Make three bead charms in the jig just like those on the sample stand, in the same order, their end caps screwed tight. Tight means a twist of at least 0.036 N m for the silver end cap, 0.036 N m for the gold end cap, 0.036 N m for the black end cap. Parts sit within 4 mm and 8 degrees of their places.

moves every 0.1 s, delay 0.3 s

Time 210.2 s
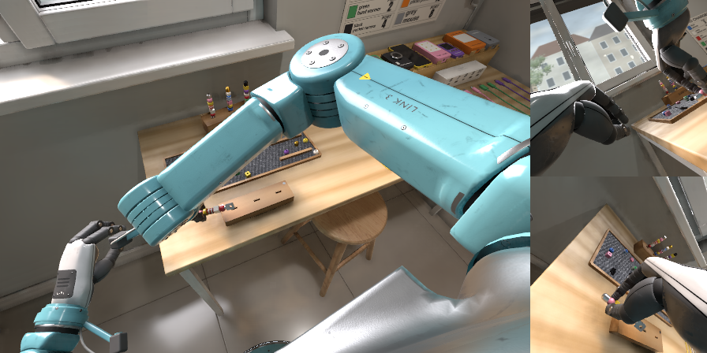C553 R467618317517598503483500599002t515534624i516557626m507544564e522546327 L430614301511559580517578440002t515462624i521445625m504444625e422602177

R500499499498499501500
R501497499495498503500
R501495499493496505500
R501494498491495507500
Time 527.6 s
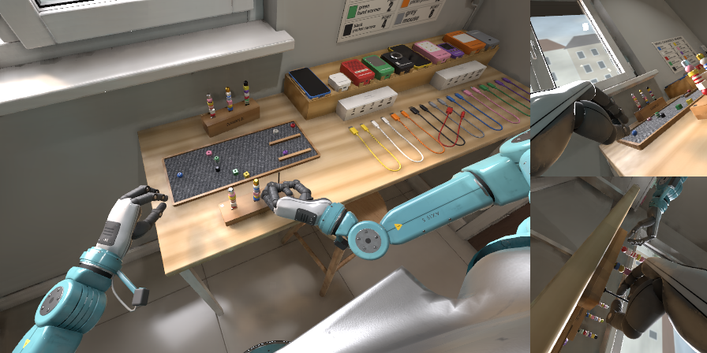C553 R509616335473519594404484476003t517534606i518560607m507543570e603566309 L446615320532559575500579438002t515462624i521445625m504444625e414602200

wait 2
R501500497
R502500495
R502499494
R502495494
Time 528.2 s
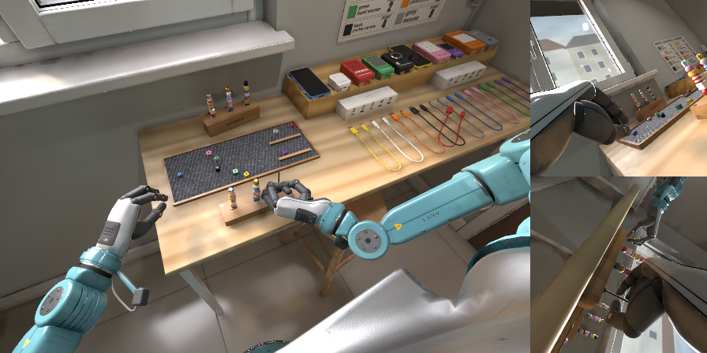C553 R509616335473519594404484476002t517534607i518560608m507543574e603566309 L445615320531559575500579438002t515462624i521445625m504444625e414602201

R503485496497500499500
R503475499494501499500t501498500i500502500
R500468506490501498500
R497468511486500496500t500497500
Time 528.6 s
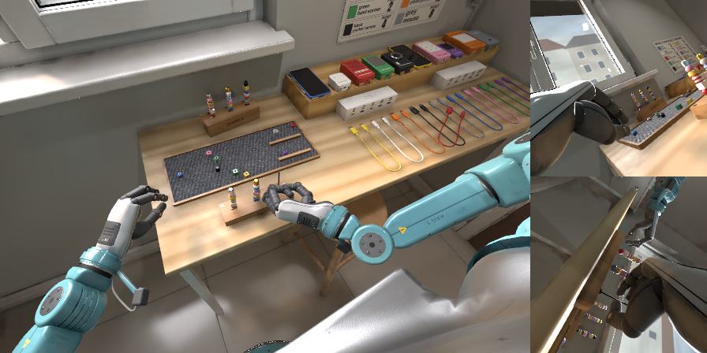C553 R510615333473520594404484476002t517534607i518560608m507543574e604566309 L445616320532559575500579438002t515462624i521445625m504444625e414602200

R495475514484500496500i500501500
R494484514484500496500i500502500
R491492515484500496500t500499500
R489496514483500496500t500499500
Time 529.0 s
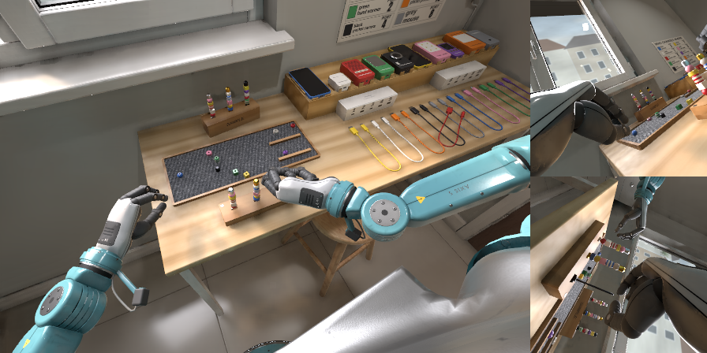C553 R510603336475536590403485479006t518532607i518562608m507544574e609556308 L446615320532559575500579438002t515462624i521445625m504444625e414602201

R486498514483501496500t500499500
R484499514483501496500t500499500i499501500
R482501514483500495500t500499500
R482502513483500495500t500499500e479491520
